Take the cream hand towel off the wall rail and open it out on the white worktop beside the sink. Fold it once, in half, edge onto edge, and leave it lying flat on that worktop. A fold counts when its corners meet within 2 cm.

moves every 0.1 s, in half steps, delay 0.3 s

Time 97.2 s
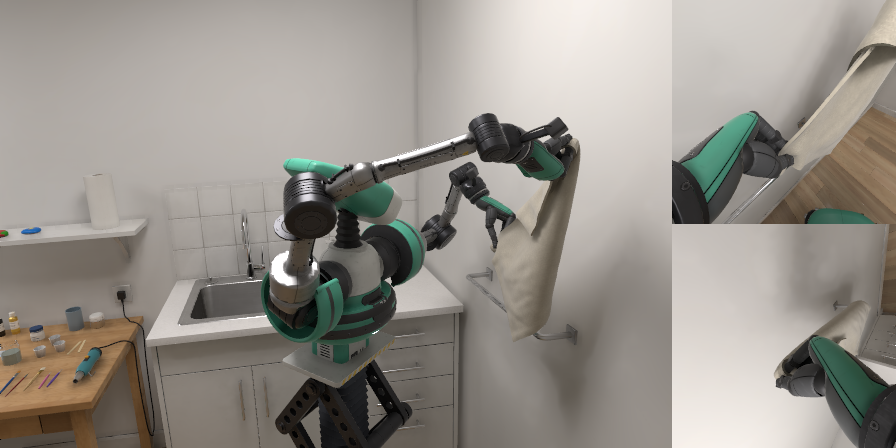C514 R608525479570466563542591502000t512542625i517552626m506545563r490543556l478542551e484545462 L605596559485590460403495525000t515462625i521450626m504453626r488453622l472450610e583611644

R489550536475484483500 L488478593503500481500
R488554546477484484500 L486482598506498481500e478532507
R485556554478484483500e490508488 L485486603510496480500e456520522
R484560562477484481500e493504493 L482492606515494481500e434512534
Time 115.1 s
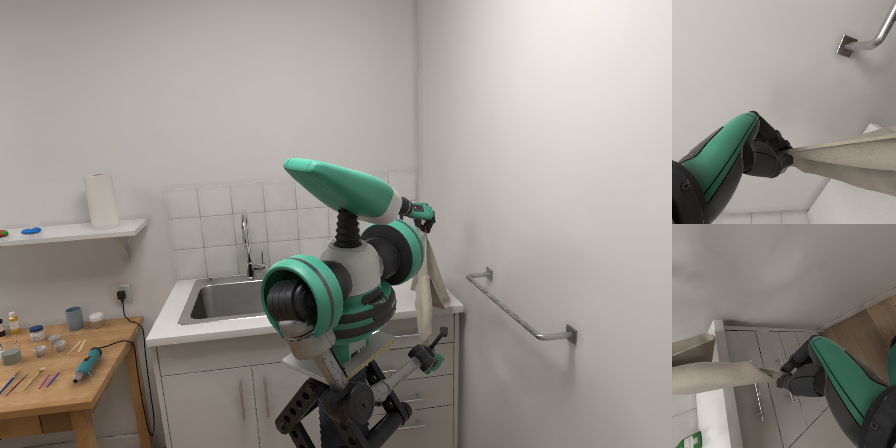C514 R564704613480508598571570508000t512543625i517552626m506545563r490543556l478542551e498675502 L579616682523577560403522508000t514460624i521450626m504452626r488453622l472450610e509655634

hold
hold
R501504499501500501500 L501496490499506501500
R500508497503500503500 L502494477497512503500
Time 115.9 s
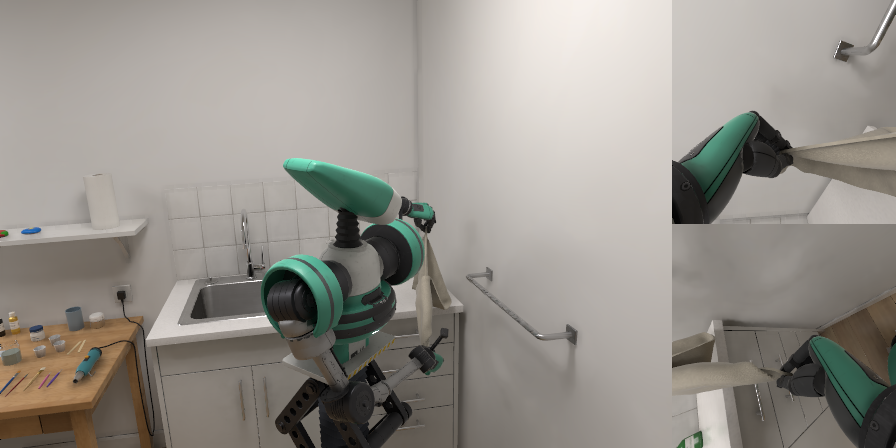C514 R564705613480507598570571509000t512543625i517552626m506545563r490543556l478542551e498675502 L579616680524577559403522512000t514460624i521450626m504452626r488453622l472450610e509655634

R500524492510502509500 L505484432485534511500e484464521
R500524492509504508500 L501484433486534509500e491470519
R500518494509504508500 L494486435489536506500
R497518494509502508500e503500500 L489490438490538505500
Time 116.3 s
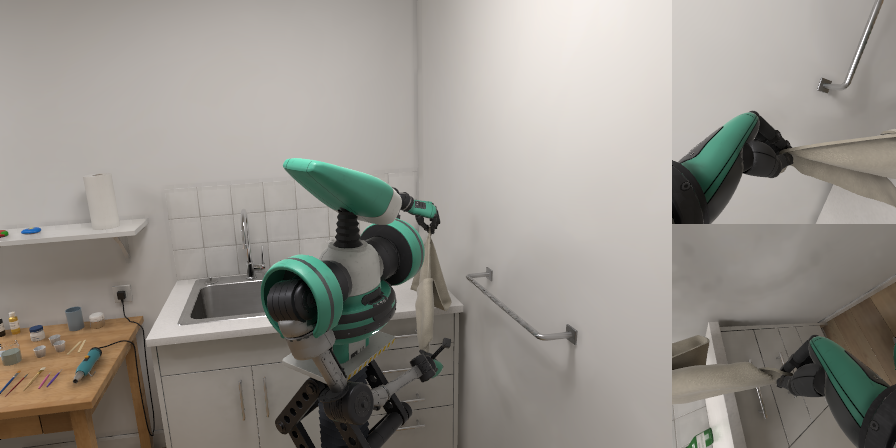C514 R564709612481499598566574513000t511543625i517552626m506545563r490543556l478542551e497675502 L581613666531583546407518531000t514460624i521450626m504452626r488453622l472450610e510650639

R498516496507502507500e506498497 L485492440492538503500e489488503
R500516494505502507500e504498498 L480494441494538503500e480486498
R500516494506502505500e497502506 L476494440494538503500e493494502
R500514494507502507500e496502510 L476492440494540503500
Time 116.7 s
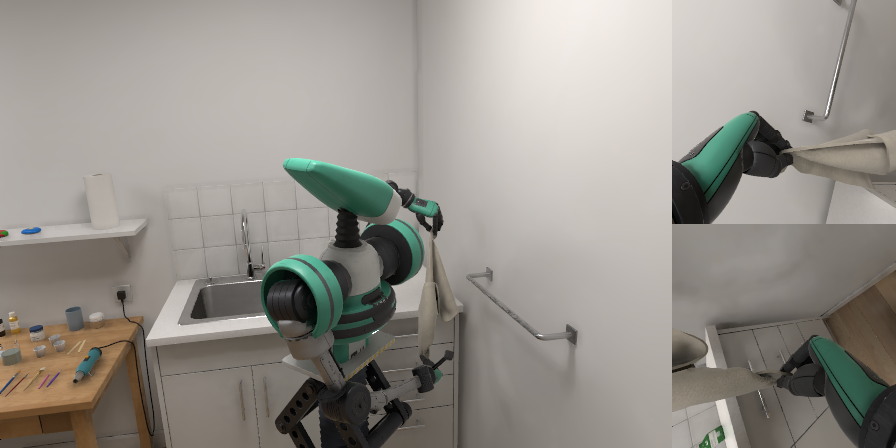C514 R563713611484492598561577517000t511543625i517552626m506545563r490543556l478542551e497675503 L580611652536588531416516552000t514460624i521450626m504452626r488453622l472450610e510646642

R498514496507502507500e496500510 L480494441494538503500
R498514496506500505500e500498506 L484494447496536502500
R498512496504500504500e503498503 L487494458496528502500
R500506497e506500500 L490496472496518502500
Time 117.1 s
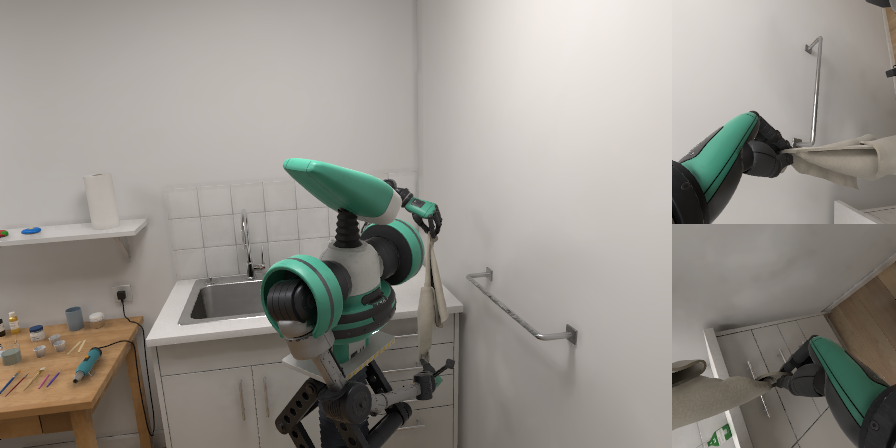C514 R563716610486486598558579520000t511543625i517552626m506545563r490543556l478542551e497675504 L576610639541590518433516573000t514460624i521450626m504452626r488453622l472450610e508645642

R501502499501500501500 L494498486
L497500494499504501500
hold
hold
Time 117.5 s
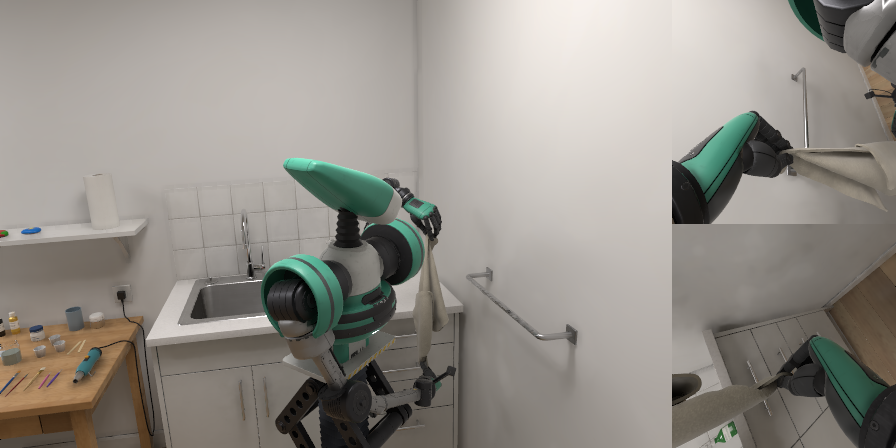C514 R563718609486483598556580522000t511543625i517552626m506545563r490543556l478542551e497675505 L573609630542590507449517584000t515460624i521450626m504452626r488453622l472450610e511645643

L500498500
hold
hold
hold
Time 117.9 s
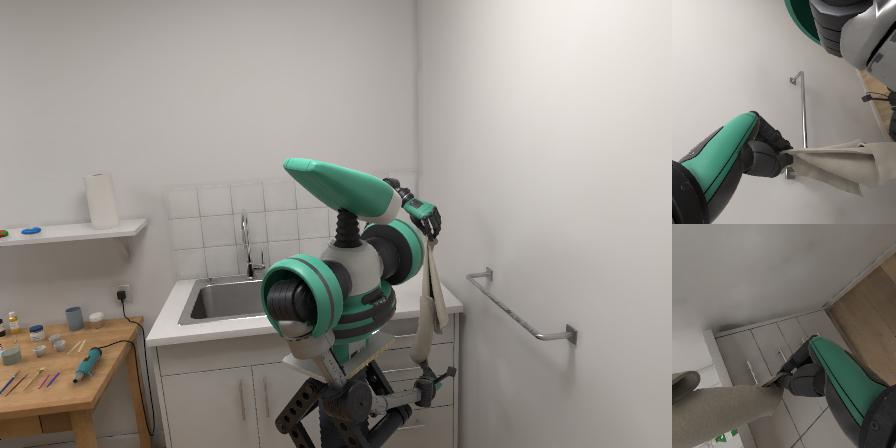C514 R563718609487482597555580522000t511543625i517552626m506545563r490543556l478542551e497675505 L573609629542591506450517585000t515460624i521450626m504452626r488453622l472450610e511645643

hold
hold
hold
hold
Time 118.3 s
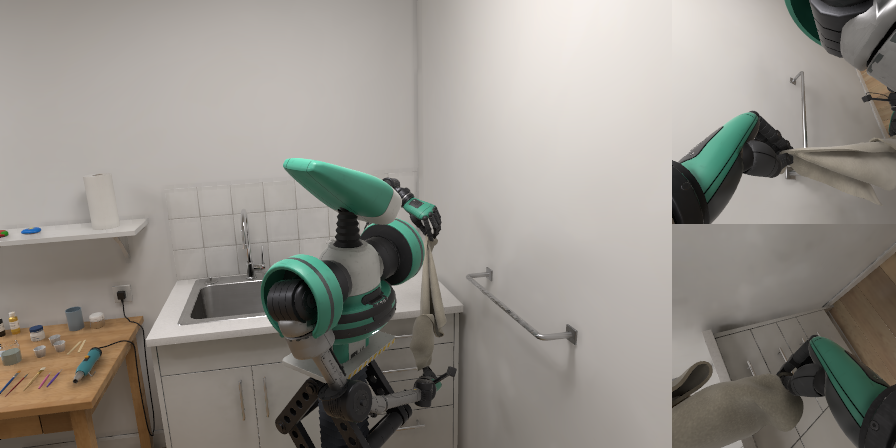C514 R563718609487482597555580522000t511543625i517552626m506545563r490543556l478542551e497675505 L573609629542591506450518585000t515460624i521450626m504452626r488453622l472450610e511645644

hold
hold
hold
Ri509458471
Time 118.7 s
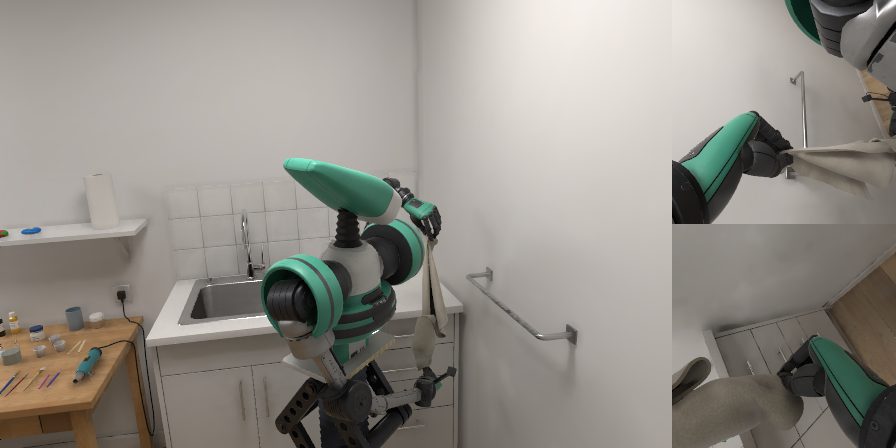C514 R563718609487482597555580522000t511543625i517552626m506545563r490543556l478542551e497675505 L573609629542591506450518585000t515460624i521450626m504452626r488453622l472450610e511645644

hold
hold
hold
hold
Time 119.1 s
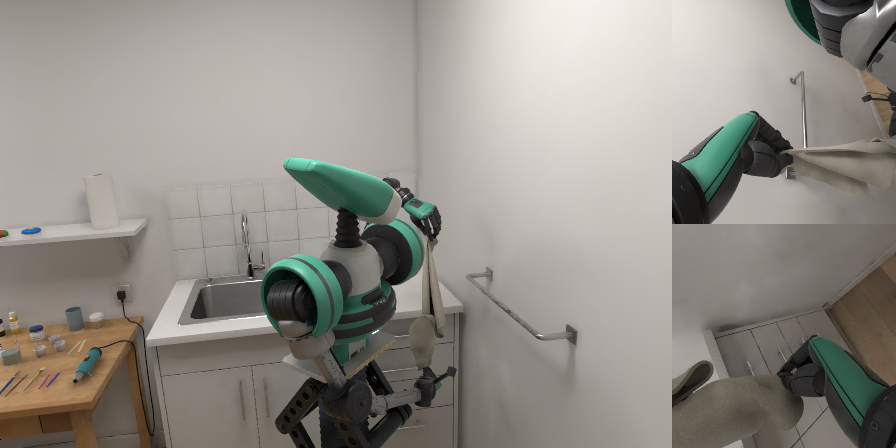C514 R563718609487482597555580522000t511543625i517552626m506545563r490543556l478542551e497675505 L573609629542591506450518585000t515460624i521450626m504452626r488453622l472450610e511645643

hold
hold
hold
hold
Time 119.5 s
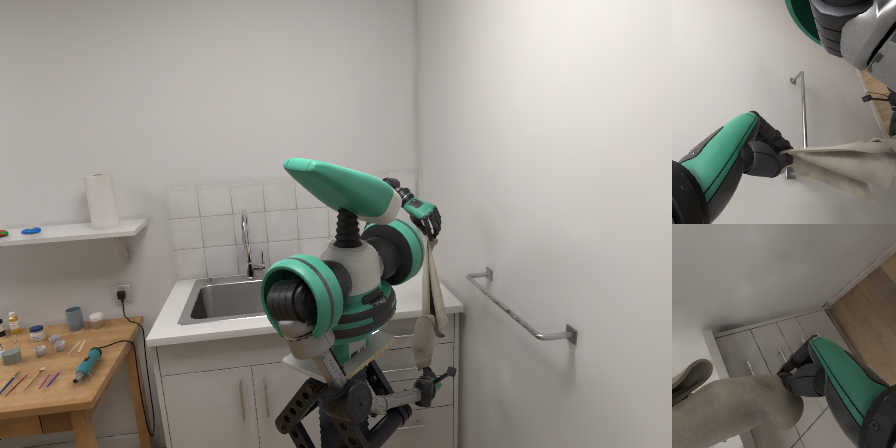C514 R563718609487482597555580522000t511543625i517552626m506545563r490543556l478542551e497675505 L573609629542591506450518585000t515460624i521450626m504452626r488453622l472450610e511645643

hold
hold
hold
hold
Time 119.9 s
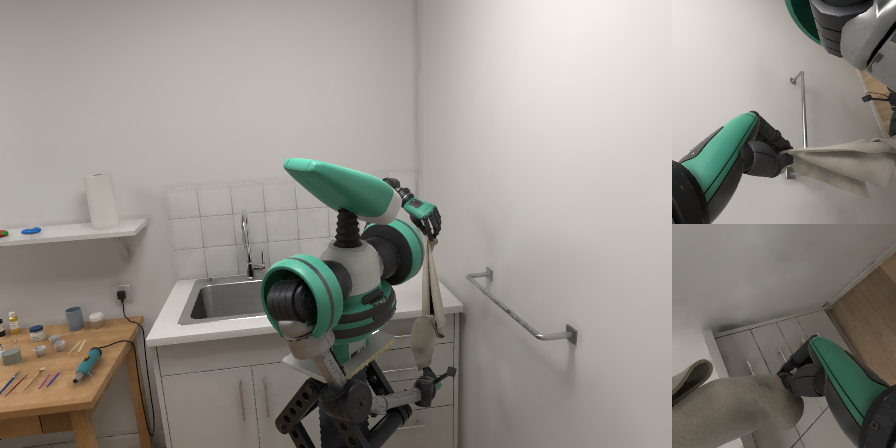C514 R563718609487482597555580522000t511543625i517552626m506545563r490543556l478542551e497675505 L573609629542591506450518585000t515460624i521450626m504452626r488453622l472450610e511645643

hold
hold
hold
hold
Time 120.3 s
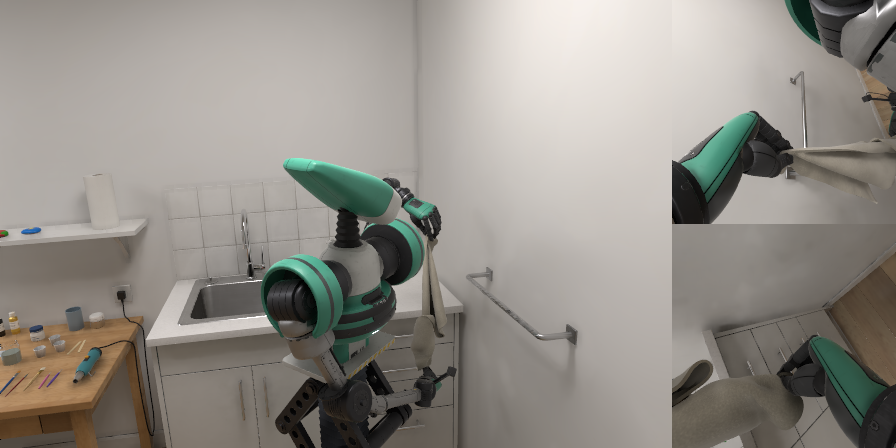C514 R563718609487482597555580522000t511543625i517552626m506545563r490543556l478542551e497675505 L573609629542591506450518585000t515460624i521450626m504452626r488453622l472450610e511645643

hold
hold
hold
hold
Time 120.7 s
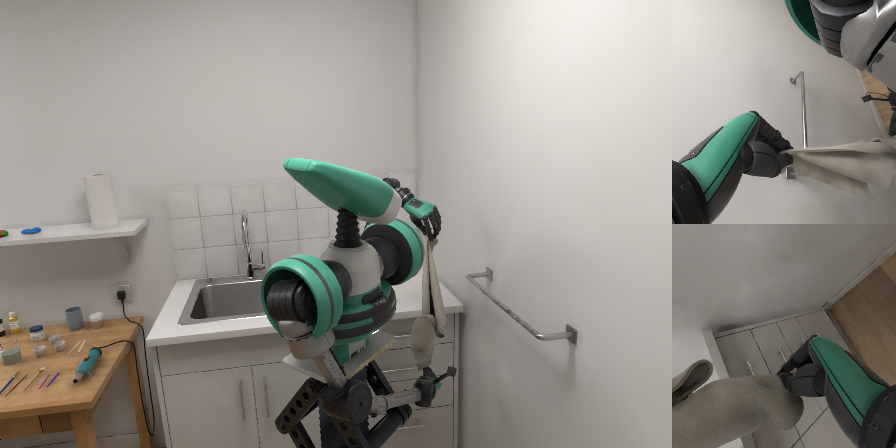C514 R563718609487482597555580522000t511543625i517552626m506545563r490543556l478542551e497675505 L573609629542591506450518585000t515460624i521450626m504452626r488453622l472450610e511645643

hold
hold
hold
hold
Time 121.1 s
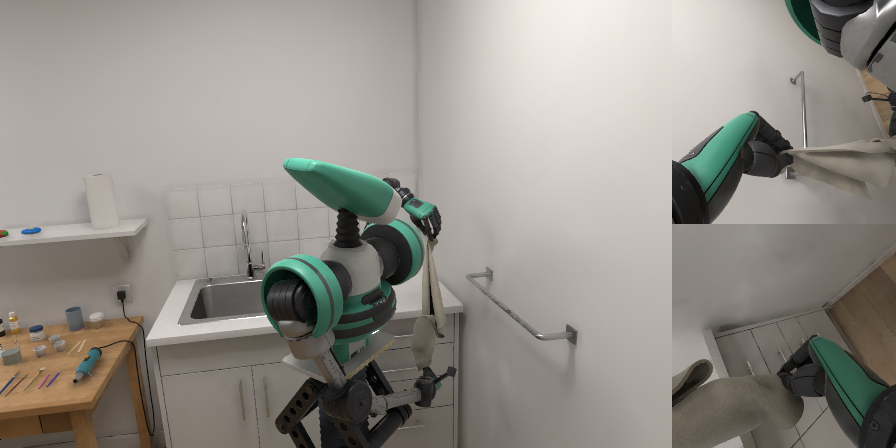C514 R563718609487482597555580522000t511543625i517552626m506545563r490543556l478542551e497675505 L573609629542591506450518585000t515460624i521450626m504452626r488453622l472450610e511645643

hold
hold
hold
hold
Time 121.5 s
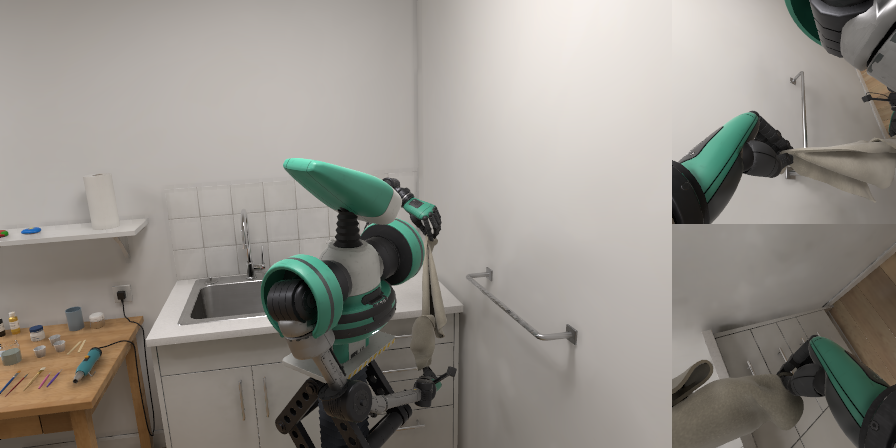C514 R563718609487482597555580522000t511543625i517552626m506545563r490543556l478542551e497675505 L573609629542591506450518585000t515460624i521450626m504452626r488453622l472450610e511645643

hold
hold
hold
Rt509543475
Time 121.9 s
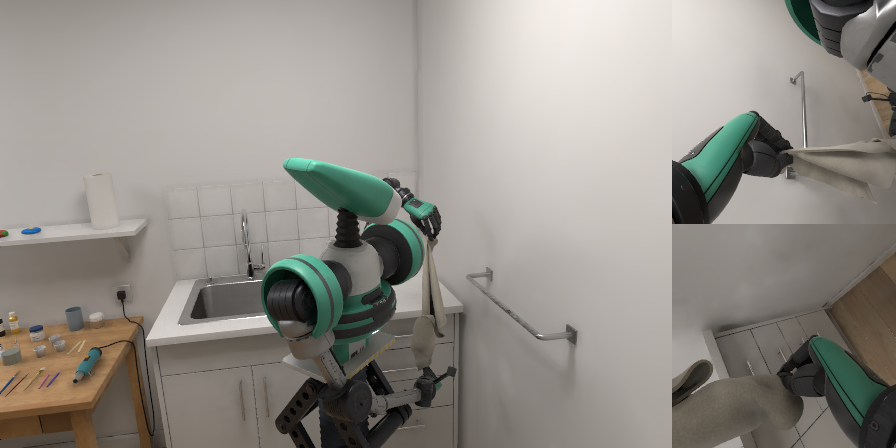C514 R563718609487482597555580522000t511543625i517552626m506545563r490543556l478542551e497675505 L573609629542591506450518585000t515460624i521450626m504452626r488453622l472450610e511645643

Rt508534482i507466480m500500502r500500501l500499501
Rt505510495i502489494m500499506r500497503l501499504
Rt504488499i499511499m500498510r500498506l501498507
Rt504484499i498516499r500499508l501499504
Rt504483500i497517500m500500505r500500506l500500502
Rt501491500i498509500r500500504l500500502
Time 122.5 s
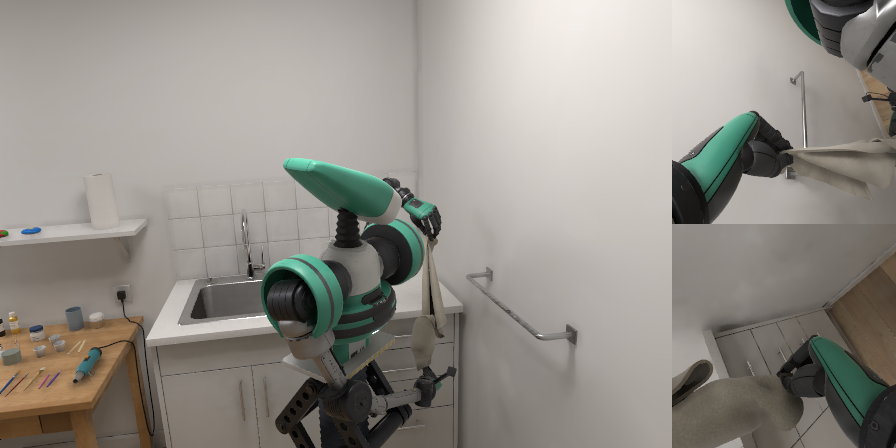C514 R563718609487482597555580522000t511542625i517552626m506545565r490542557l478541552e497675505 L573609629542591506450518585000t515460624i521450626m504452626r488453622l472450610e511645643

Rt500498500i500501500
hold
Rl500500501
Ri500499501
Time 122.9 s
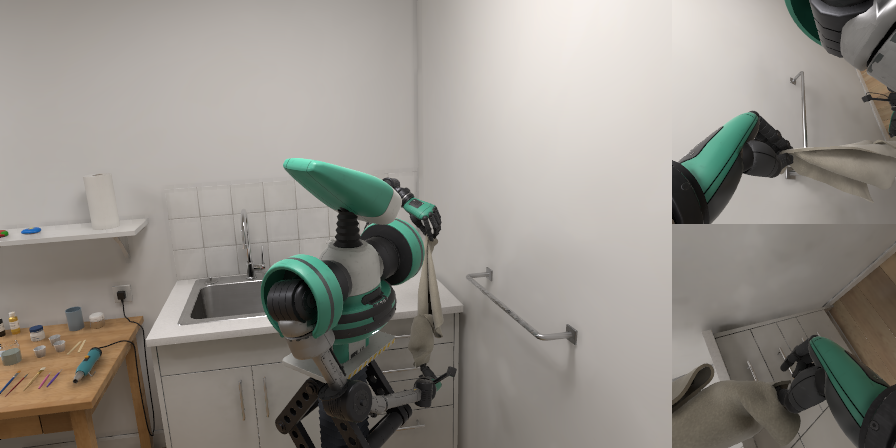C514 R563718609487482597555580522016t515525624i515569625m506543574r490540565l478540557e497675505 L573609629542591506450518585000t515460624i521450626m504452626r488453622l472450610e511645644

R500500497 L500498500
R501500496499500499500l501499501 L500498500497498500500
R505504483493500493500 L500492497490496502500
R510510468488498486500 L500486497482492505500
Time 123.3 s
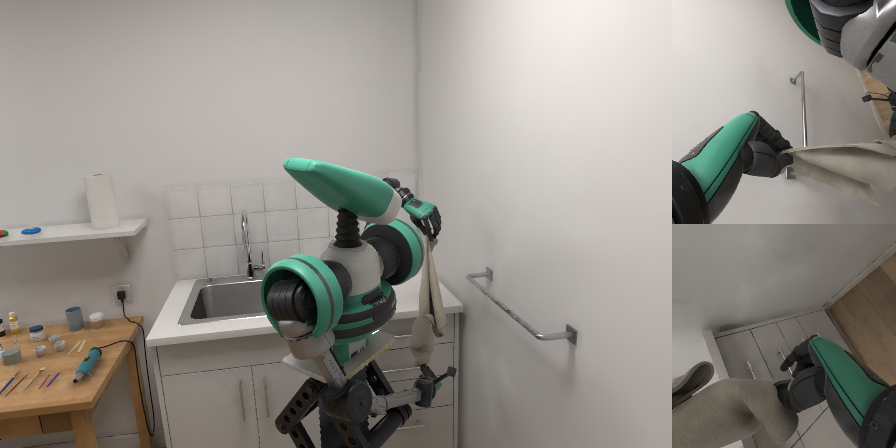C514 R563718609487482597555580522015t515526624i515568625m506544574r490540566l478540559e497675505 L573609629542591506450517585000t515460624i521450626m504452626r488453622l472450610e511645644

R515512454485496481500 L500480494476488508500
R519510450482494475500 L500478494471484508500
R520506448482492472500 L500476494466484510500
R519502452483490471500 L500476494466484510500
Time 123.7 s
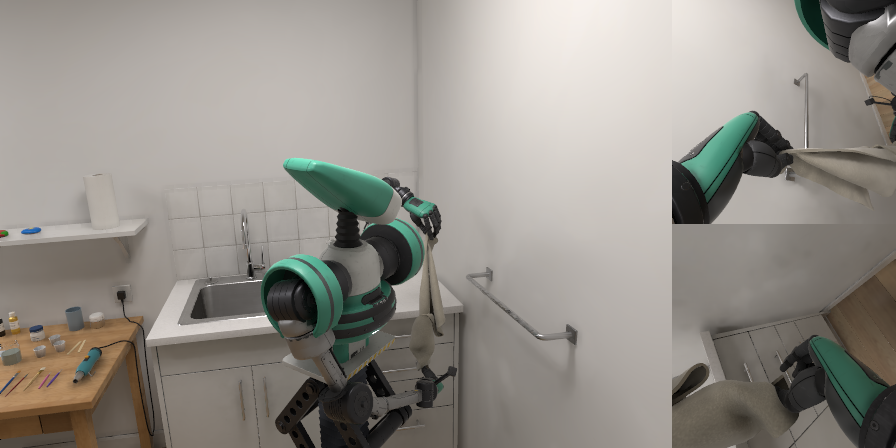C514 R564720605485487598559578519014t515526624i515567626m506544574r490540566l479539560e498675502 L573607628540591501447522582000t514460624i521450626m504452626r488453622l472450610e510644644

R521500454483488471500 L500478494466484510500
R521496457485486472500 L500478494466482510500
R518496457485486472500 L500478494466484510500
R518494460486488474500 L500478494469484510500
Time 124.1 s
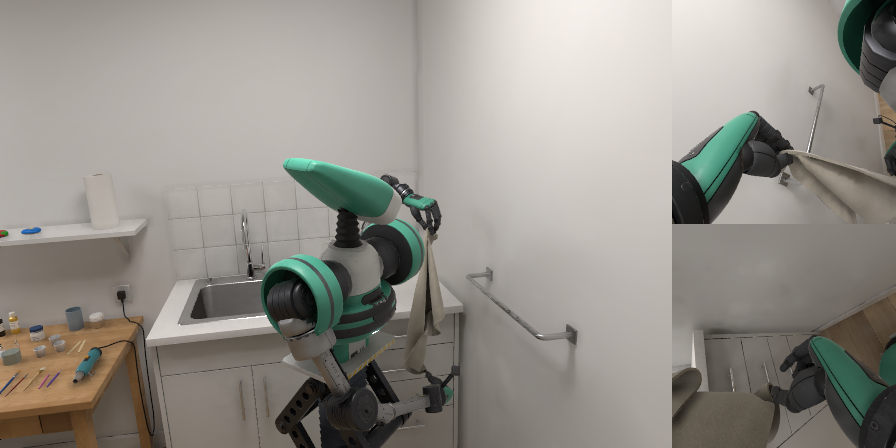C514 R568722595479504598572568513014t515526624i515567626m506544574r490540566l479539560e500674493 L573603627535592484437536569000t514460624i521449626m504452626r488453622l472450610e508642644

R514496467488490478500 L498482496475488507500
R509498478492494485500 L500488497483492504500
R504500490497496492500 L500494497492496503500
hold
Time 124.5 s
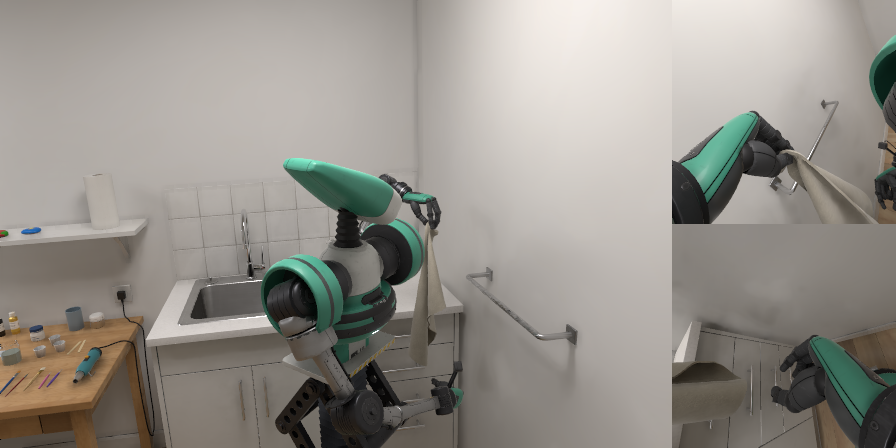C514 R572722587473518594582555513014t515526624i515567626m506544574r490540566l479539560e502672487 L573599625532589468428544553000t514459624i521449626m504452626r488453622l472450610e505641643

hold
hold
hold
hold
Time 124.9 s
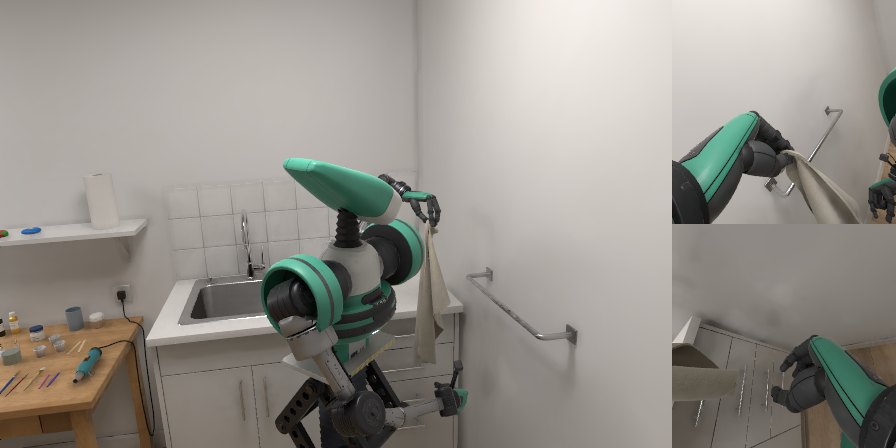C514 R573722582470526592587548515014t515526624i515567626m506544574r490540566l479539560e503671485 L572596624530587461423547544000t514459624i522449626m504452626r488453622l472450610e504640642

R500498500
hold
hold
hold
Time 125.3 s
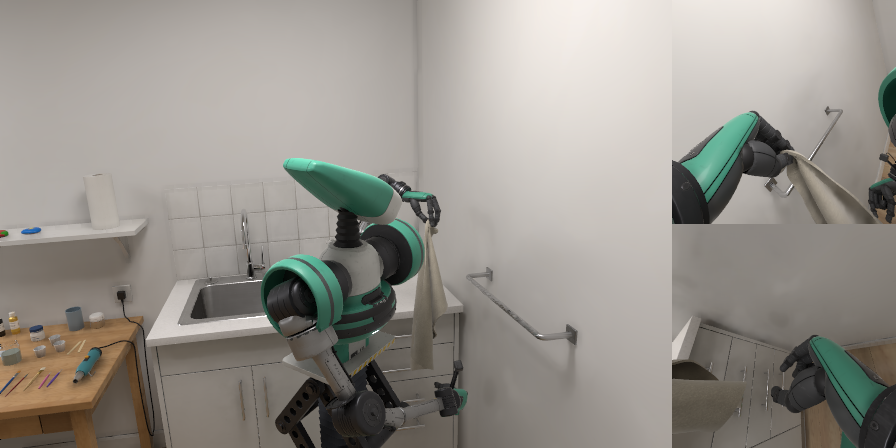C514 R573722582471525592587548515014t515526624i515567626m506544574r490540566l479539560e503671485 L572596624530587461424547544000t514459624i522449626m504452626r488453622l472450610e504640642

hold
hold
hold
hold
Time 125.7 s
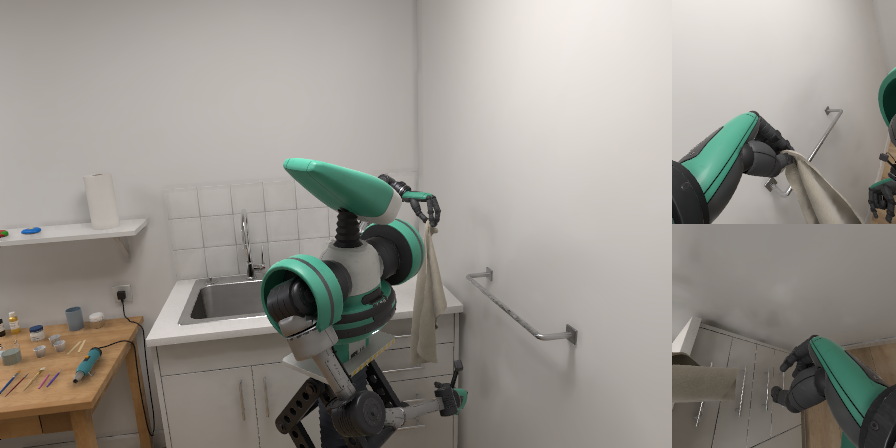C514 R573722583471525592587548515014t515526624i515567626m506544574r490540566l479539560e503671485 L572596624530587461424547544000t514459624i522449626m504452626r488453622l472450610e504640642

hold
hold
hold
hold
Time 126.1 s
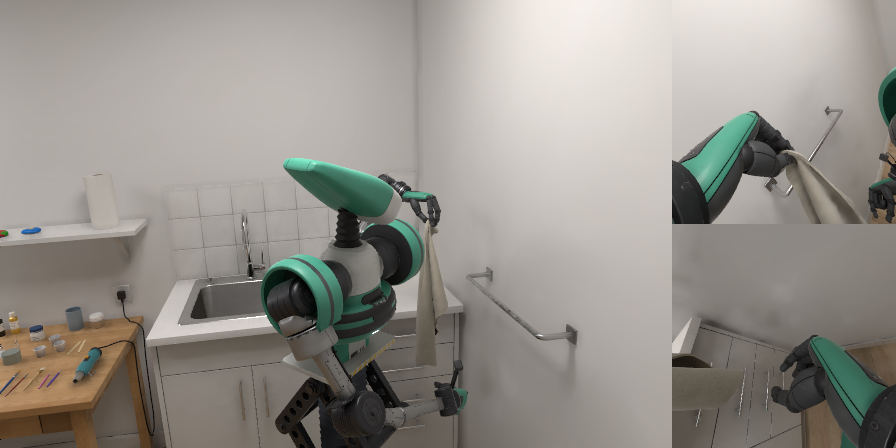C514 R573722583471525592587548515014t515526624i515567626m506544574r490540566l479539560e503671485 L572596624530587461424547544000t514459624i522449626m504452626r488453622l472450610e504640642

hold
hold
hold
hold
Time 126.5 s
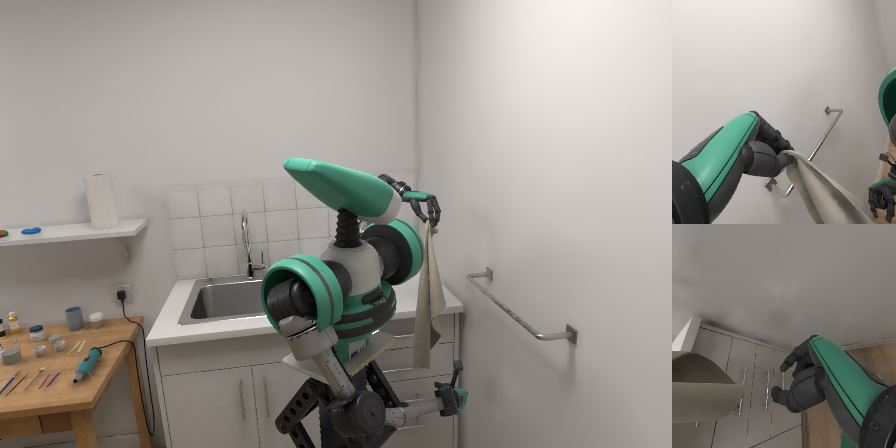C514 R573722583471525592587548515014t515526624i515567626m506544574r490540566l479539560e503671485 L572596624530587461424547544000t514459624i522449626m504452626r488453622l472450610e504640642

hold
hold
hold
hold
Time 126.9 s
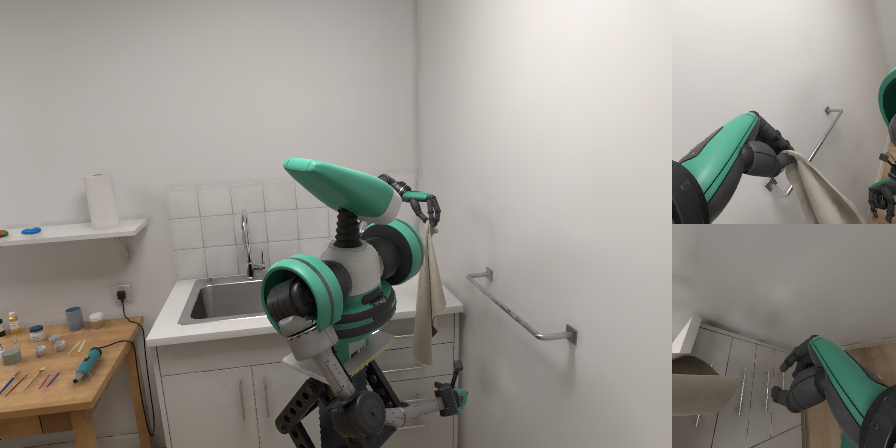C514 R573722583471525592587548515014t515526624i515567626m506544574r490540566l479539560e503671485 L572596624530587461424547544000t514459624i522449626m504452626r488453622l472450610e504640642

hold
hold
hold
hold
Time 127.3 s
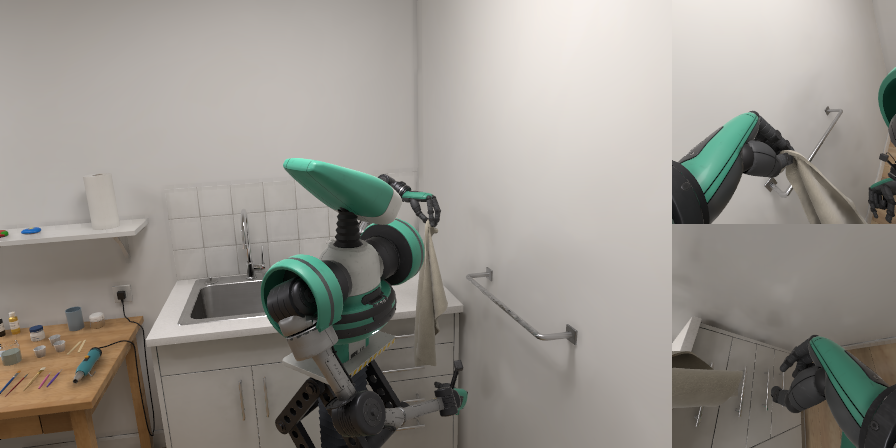C514 R573722583471525592587548515014t515526624i515567626m506544574r490540566l479539560e503671485 L572596624530587461424547544000t514459624i522449626m504452626r488453622l472450610e504640642

hold
hold
hold
hold
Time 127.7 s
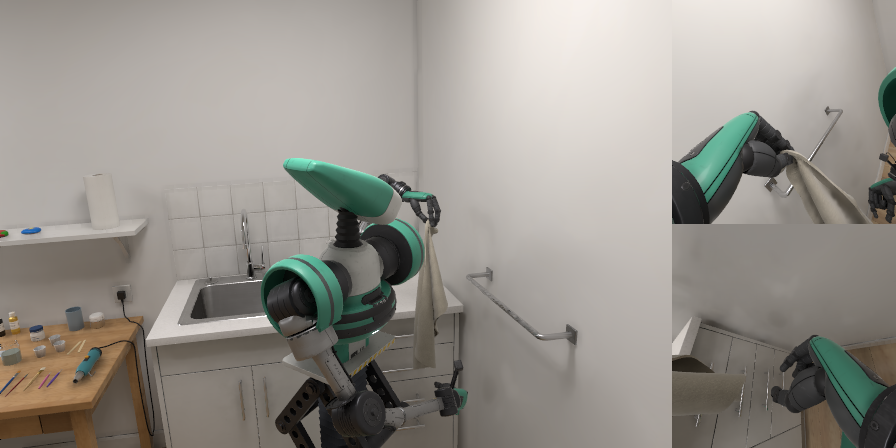C514 R573722583471525592587548515014t515526624i515567626m506544574r490540566l479539560e503671485 L572596624530587461424547544000t514459624i522449626m504452626r488453622l472450610e504640642

hold
hold
hold
hold
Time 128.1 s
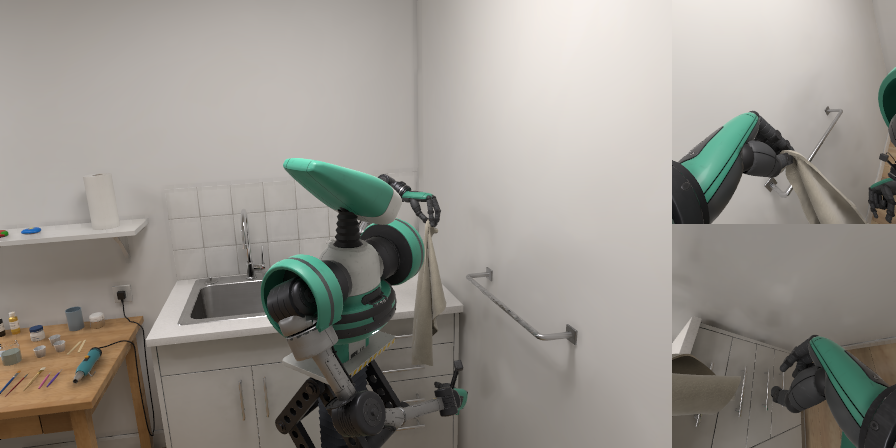C514 R573722583471525592587548515014t515526624i515567626m506544574r490540566l479539560e503671485 L572596624530587461424547544000t514459624i522449626m504452626r488453622l472450610e504640642

hold
hold
hold
hold
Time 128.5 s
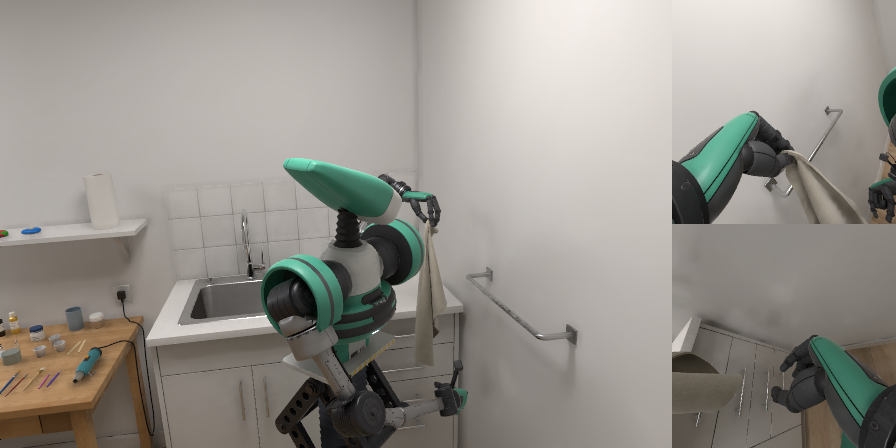C514 R573722583471525592587548515014t515526624i515567626m506544574r490540566l479539560e503671485 L572596624530587461424547544000t514459624i522449626m504452626r488453622l472450610e504640642

hold
hold
hold
hold
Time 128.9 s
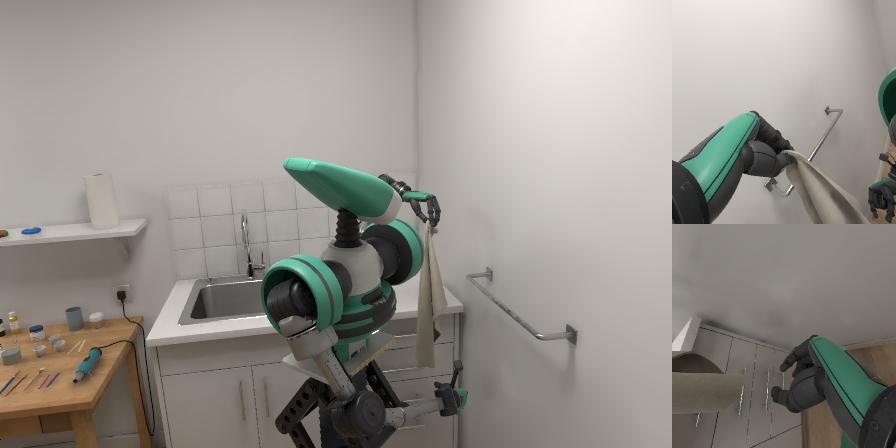C514 R573722583471525592587548515014t515526624i515567626m506544574r490540566l479539560e503671485 L572596624530587461424547544000t514459624i522449626m504452626r488453622l472450610e504640642

hold
hold
hold
hold
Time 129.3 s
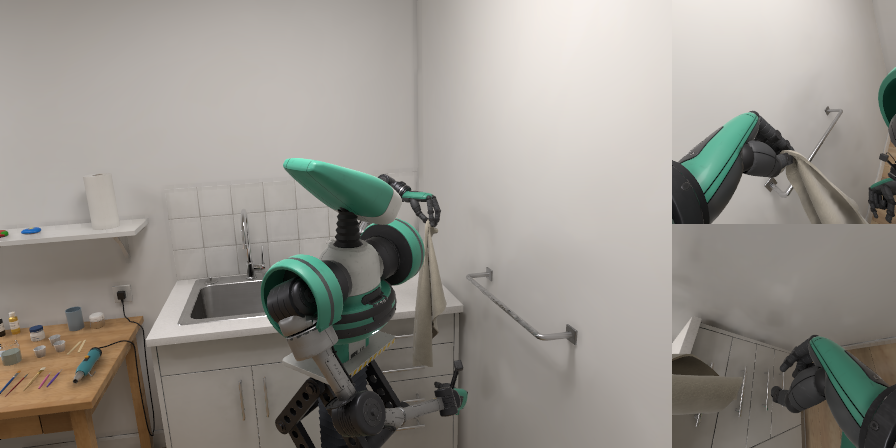C514 R573722583471525592587548515014t515526624i515567626m506544574r490540566l479539560e503671485 L572596624530587461424547544000t514459624i522449626m504452626r488453622l472450610e504640642

hold
hold
hold
hold
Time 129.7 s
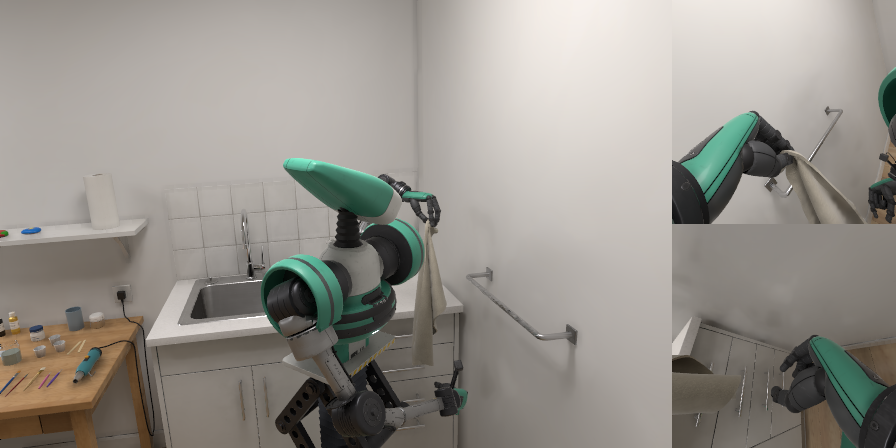C514 R573722583471525592587548515014t515526624i515567626m506544574r490540566l479539560e503671485 L572596624530587461424547544000t514459624i522449626m504452626r488453622l472450610e504640642

hold
hold
hold
hold
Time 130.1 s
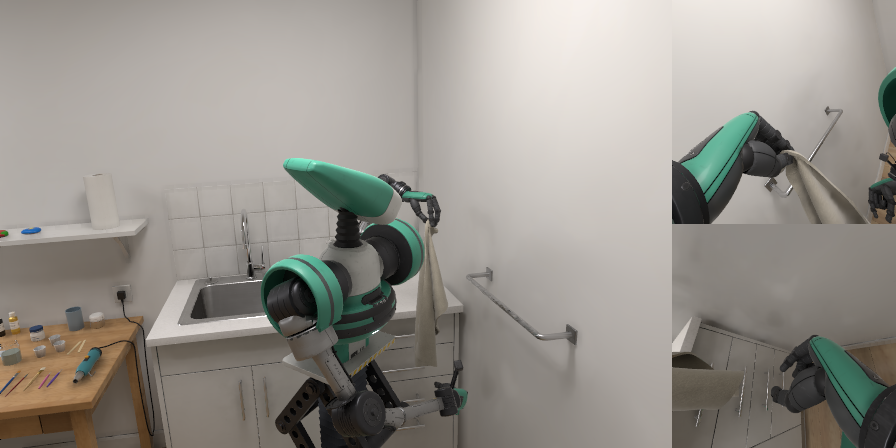C514 R573722583471525592587548515014t515526624i515567626m506544574r490540566l479539560e503671485 L572596624530587461424547544000t514459624i522449626m504452626r488453622l472450610e504640642

hold
hold
hold
hold
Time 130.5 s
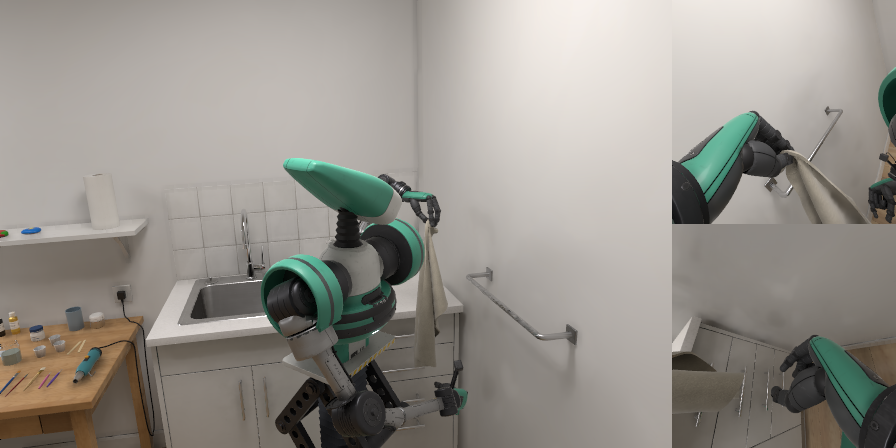C514 R573722583471525592587548515014t515526624i515567626m506544574r490540566l479539560e503671485 L572596624530587461424547544000t514459624i522449626m504452626r488453622l472450610e504640642

hold
hold
hold
hold
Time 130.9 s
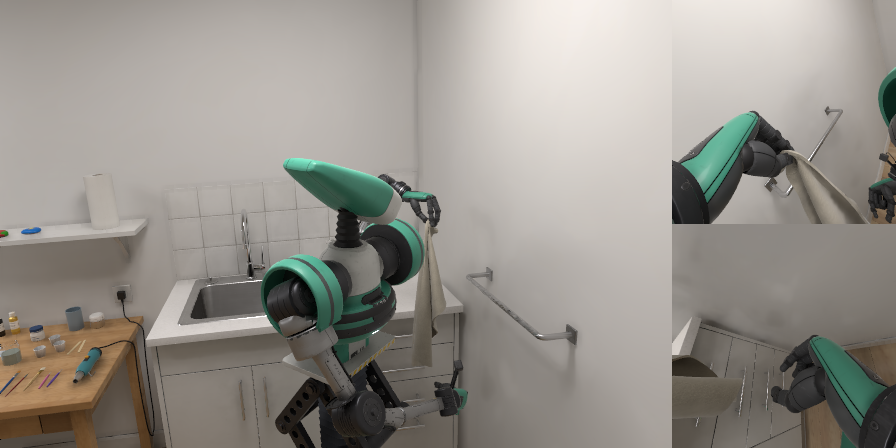C514 R573722583471525592587548515014t515526624i515567626m506544574r490540566l479539560e503671485 L572596624530587461424547544000t514459624i522449626m504452626r488453622l472450610e504640642

hold
hold
hold
hold
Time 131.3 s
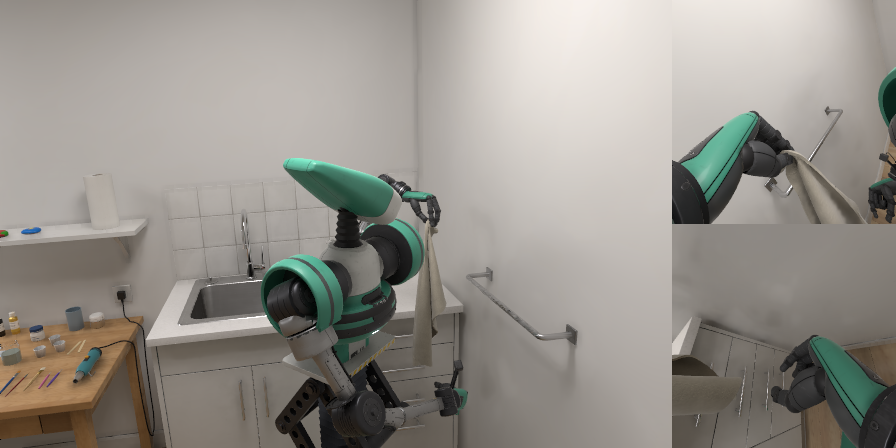C514 R573722583471525592587548515014t515526624i515567626m506544574r490540566l479539560e503671485 L572596624530587461424547544000t514459624i522449626m504452626r488453622l472450610e504640642

hold
hold
hold
hold
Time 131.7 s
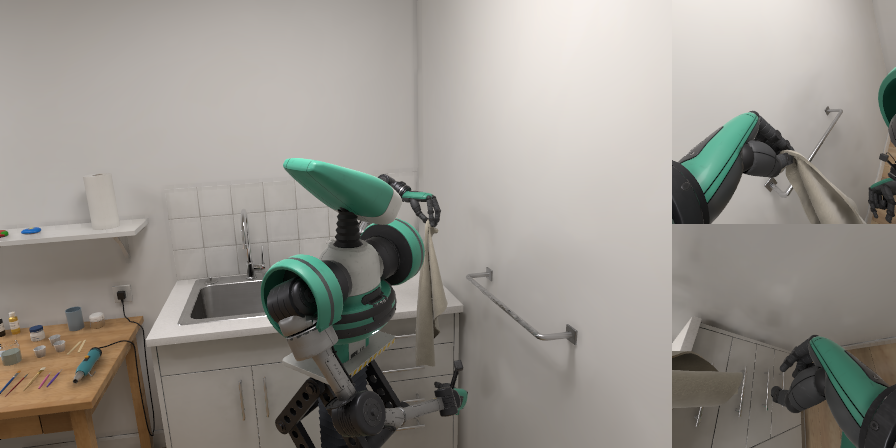C514 R573722583471525592587548515014t515526624i515567626m506544574r490540566l479539560e503671485 L572596624530587461424547544000t514459624i522449626m504452626r488453622l472450610e504640642

hold
hold
hold
hold
